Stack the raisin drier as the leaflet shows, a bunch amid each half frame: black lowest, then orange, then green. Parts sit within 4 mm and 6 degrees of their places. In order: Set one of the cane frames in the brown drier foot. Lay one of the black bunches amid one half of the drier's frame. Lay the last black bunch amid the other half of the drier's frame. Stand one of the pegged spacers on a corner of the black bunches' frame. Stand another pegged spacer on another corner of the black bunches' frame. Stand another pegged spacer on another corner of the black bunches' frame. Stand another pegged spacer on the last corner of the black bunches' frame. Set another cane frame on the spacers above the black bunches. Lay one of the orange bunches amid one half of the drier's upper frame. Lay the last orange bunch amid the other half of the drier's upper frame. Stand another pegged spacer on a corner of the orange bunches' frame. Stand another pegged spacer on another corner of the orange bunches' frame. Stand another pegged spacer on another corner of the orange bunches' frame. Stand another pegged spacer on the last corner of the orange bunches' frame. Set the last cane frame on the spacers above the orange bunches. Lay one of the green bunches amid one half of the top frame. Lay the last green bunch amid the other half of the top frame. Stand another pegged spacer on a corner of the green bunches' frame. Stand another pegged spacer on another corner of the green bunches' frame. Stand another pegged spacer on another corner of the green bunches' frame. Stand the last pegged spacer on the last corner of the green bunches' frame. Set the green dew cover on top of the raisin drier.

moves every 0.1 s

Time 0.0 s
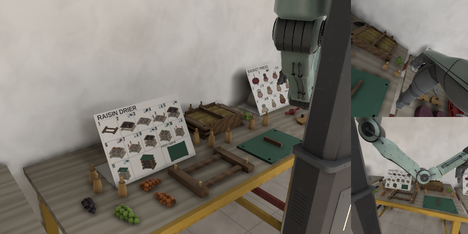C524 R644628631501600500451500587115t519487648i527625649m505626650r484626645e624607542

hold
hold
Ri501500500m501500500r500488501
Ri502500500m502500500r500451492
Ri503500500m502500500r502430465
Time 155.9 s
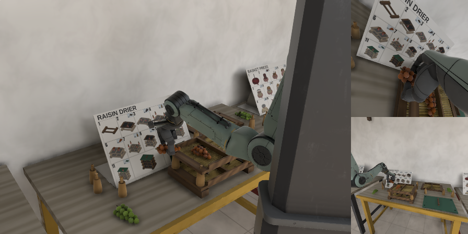C524 R494659524512599496471507595022t523527629i523584631m508554576r487551568e565610441

R530490517498519498500
R530492516498518498500
R530493516498518499500
R531493516498519499500
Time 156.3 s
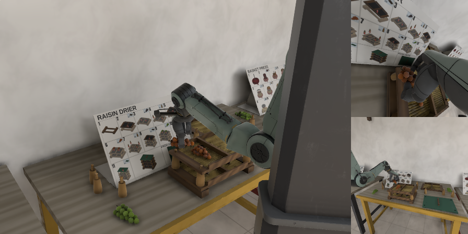C524 R507656531511599490498510599022t523527629i523584631m508554576r487551568e565610443

R531492516498519499500
R530492516498518499500
R530492516498518499500
R530492515498518500500
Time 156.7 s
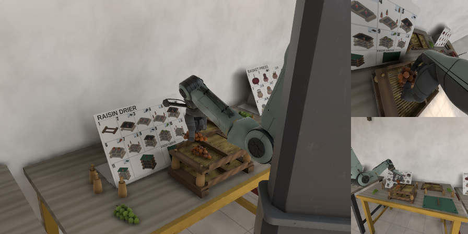C524 R520652538507598484526514596022t523527629i523584631m508554576r487551568e565609448

R530492514499518500500
R530493514499518500500
R530494515498519500500
R531495515498518500500
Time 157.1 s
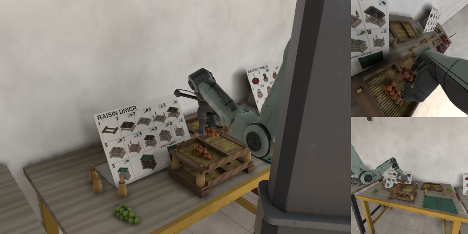C524 R533649544501598480551517584022t523527629i523584631m508554576r487551568e565608453

R531497515498518500500
R531502514498518500500
R530506514499517501500
R526514511499515501500
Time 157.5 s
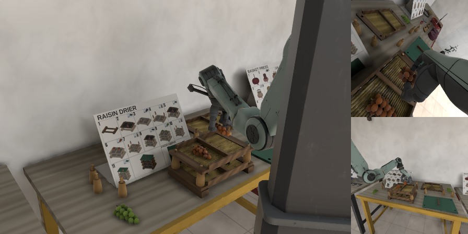C524 R547651550493597478571520567022t523527629i523584631m508554575r487551568e567606459

R520519508499512500500
R512521505500507499500
R505518502
R501512501
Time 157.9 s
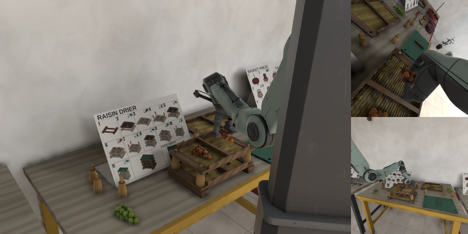C524 R551659552492597478577520561022t523527629i523584631m508554575r487551568e568605461

R500507500
hold
hold
hold
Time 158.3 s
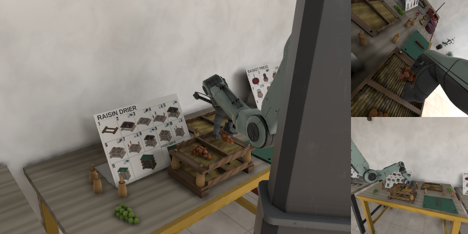C524 R551661553492597479577520561022t523527629i523584631m508554575r487551568e568605461

R500506500501499498500
R500512500501498497500
R499514499500498498500
R499512500
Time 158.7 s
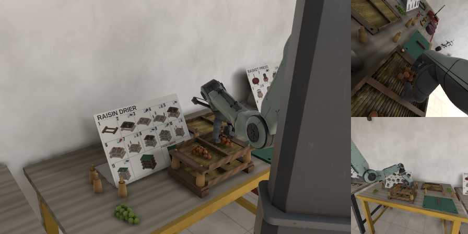C524 R551666552495598479576517563022t523527629i523584631m508554575r487551568e567605461

R500508500
R500504500
hold
hold
Rt499502499i500496499
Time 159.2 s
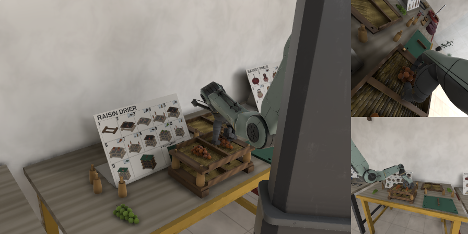C524 R551667553495598479576517563022t523527629i523584630m508554575r487551568e567605461

Rt500501500i500499500
Rt500499500i500501500
hold
Rt500499500i500501500
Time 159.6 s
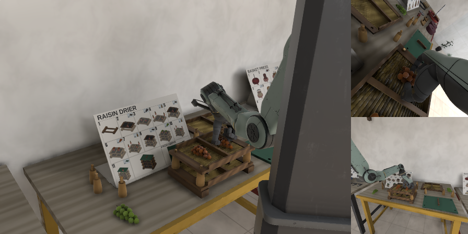C524 R551667552495598479576517563024t522526629i523585630m508554575r487551568e567605461

Rt500499500i500501500
Rt500496500i500504500
Rt499495502i499505501m500499504r500499503
Rt499497501m500499507r500498507
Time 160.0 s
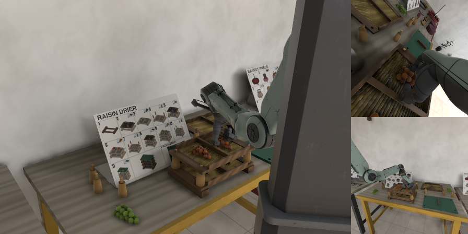C524 R551667552495598479576517563030t522522630i522588631m508553578r487551570e567605461

Ri499503501m500500507r500497508
R500499500t500500499i499503501m500500507r500499507
R500491500m500500507r500499505
R497481499500499500500r500500503
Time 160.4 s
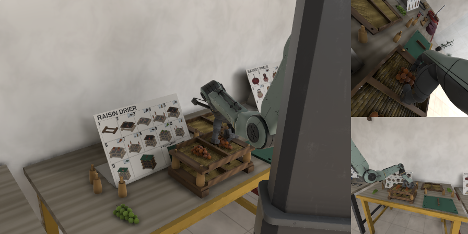C524 R551665552495598479576517563031t522522630i521591632m508553588r487548578e567605461

R487471498501496500500i500500499
R476468496501492499500i500499499m500500501r500500501
R465471495502487499500
R457478494502484500500
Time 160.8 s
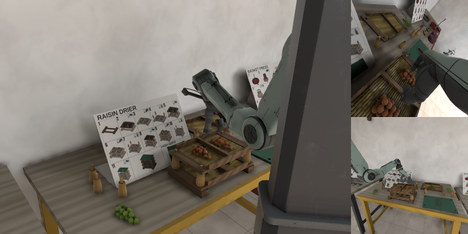C524 R539652551499598482566514574031t522522629i522591631m508553589r487548580e565605459

R457483494501485500500
R463486496501487500500
R474490497501490501500
R484494498501494501500
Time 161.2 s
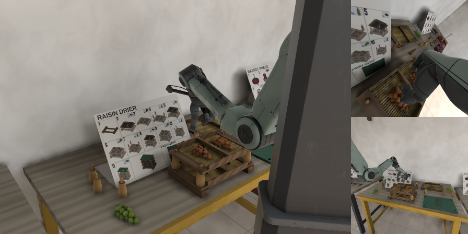C524 R525646549503599484552513585031t522522629i522591631m508553589r487548580e560605459

R493497499
hold
hold
hold
Rt500500501i500501502m500500501
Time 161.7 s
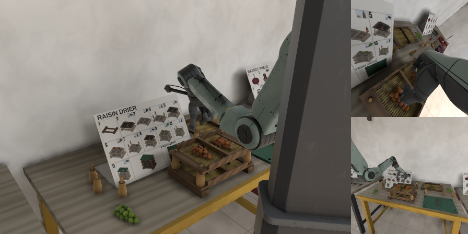C524 R524646548502599484551513585031t522522629i522591631m508553589r487548580e560605459

Rt501495509i500508511m499501514
Rt502483517i504521518m498511537
Rt499472516i504529514m499545554
Rt500474508i506523505m501562543
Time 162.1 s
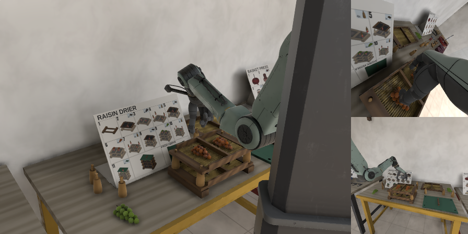C524 R524646548502599484551513585067t523504647i524614649m506566630r487548580e560605459

Rt498483501i506510500m502551519
Rt498493499i505503500m501528502
Rm501515500
hold
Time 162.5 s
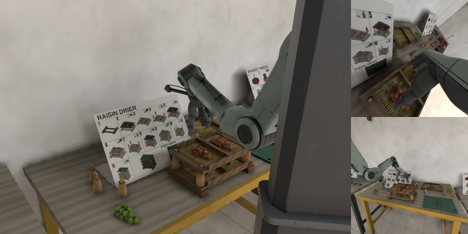C524 R524646548502599484551513585115t520488648i531626649m508621649r487548580e560605459

Rt499499500
Rm500501500
R497501498500498500500t500508501i500498501m500498500
R487502493501495500500t500512501i500494501m500494500
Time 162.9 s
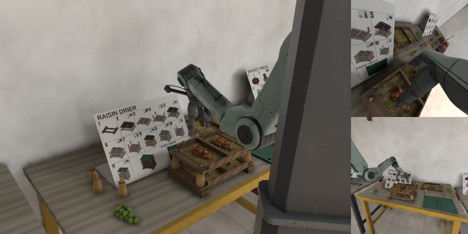C524 R523646548503599484549512586113t519492649i531624650m508624650r487548580e560605458

R476504486501491500500t500512501i500492501m500491500
R466506479502486500500t500509500i500491500m500490500
R460509473502483501500t500509500i500491500m500489500
R456510469502482501500t500510500i500490500m500489500
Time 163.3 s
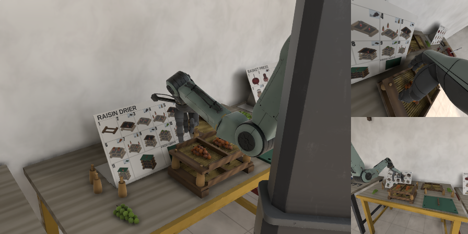C524 R507649538505599488529510595086t520505649i530611650m508611650r487548580e558606453

R454510468503482502500t500511500i500490500m500489500
R453510468503481502500t500511500i500490500m500490500
R453510469502481502500t500510500i500490500m500490500
R452511470501482503500t500509500i500490500m500489500
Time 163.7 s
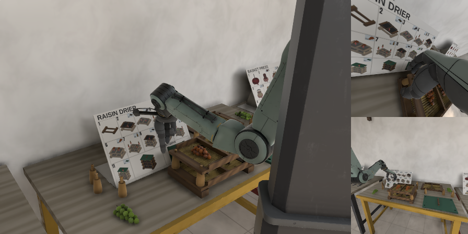C524 R486654524506600494501506600060t519518649i530598650m508597650r487548580e557607446

R452511470501482503500t500508500i500490500m500489500
R454510470502481503500t500508500i500490500m500489500
R456510471502481503500t500502500i500494500m500495500
R456512472501481503500t500502500i500495500m500497500
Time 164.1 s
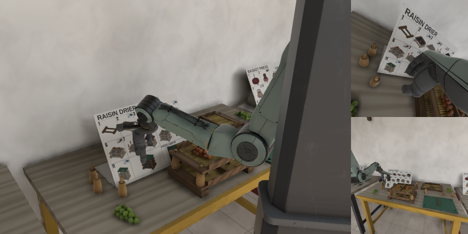C524 R466658511505600498473503596042t520525649i530587650m508586650r487548580e553607443

R456513473501482503500i500497499m500498499
R459515475501484503500t500499500m500499500
R468516480501487503500t500501500i500500499
R483515490500493502500t500502500
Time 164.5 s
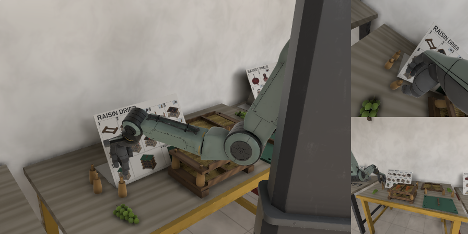C524 R451665501503600501452501588040t520526649i530585649m508585650r487548580e548606442

R495512497t500502500i500500501
R500507500i500500501
R501502500500500501500
hold
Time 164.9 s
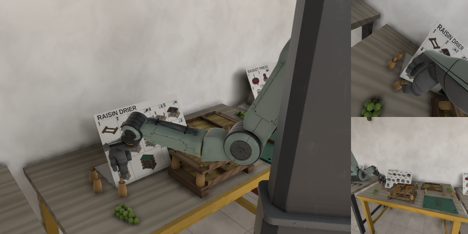C524 R450668500502600500452500588039t520527649i530585650m508585650r487548580e548605442

hold
R500511501
R500522501
R501528501
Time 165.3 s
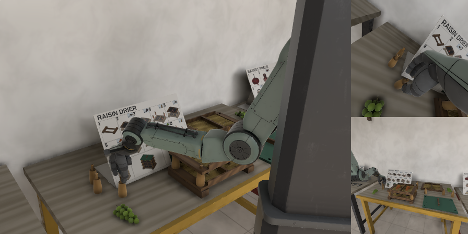C524 R450674501502600500452501588038t520527649i530585650m508585650r487548580e547605442

R501527501
R501522500
R500515500
R500509500
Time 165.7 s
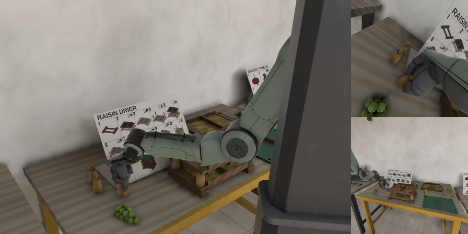C524 R450683501502600500452501588038t520527649i530585650m508585650r487548580e546605443

R500505500
hold
hold
hold
Rt500504500i500496500m500496500
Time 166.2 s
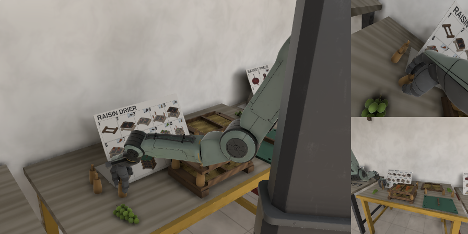C524 R450684501501600500452500588038t520527649i530585650m508585650r487548580e545604443

Rt500505500i500494500m500495500
Rt500505500i500494500m500495500
Rt500505500i500494500m500495500
Rt500505500i500494500m500495500
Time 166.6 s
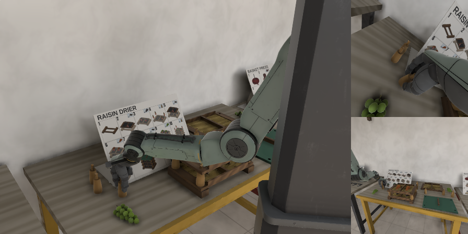C524 R450684501501600500452500588025t520534649i531577650m508578650r487548580e545604443

Rt500505500i500494500m500495500
Rt500500499i500499500m500494500
Rt500505499i500497499m500498499
Rt501510497i499495498m500498498r500501497
